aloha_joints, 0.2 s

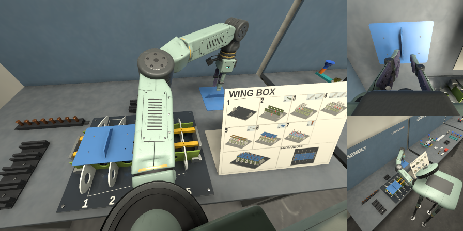R joints 7 109 93 66 71 95 -149, 698 -405 80, -1 1 -100, -97 24 1, 26. Torso joints 604. Base. Head -17 49. Camera 231 -23 481, 63 -20 -75, -30 -96 0
[0.118, 1.894, 1.628, 1.143, 1.243, 1.664, -2.592, 0.22, 0.604, 0.000, 0.000, 0.000, -0.301, 0.849]

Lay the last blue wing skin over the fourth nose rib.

[0.156, 1.863, 1.657, 1.096, 1.268, 1.632, -2.608, 0.22, 0.604, 0.000, 0.000, 0.000, -0.300, 0.849]
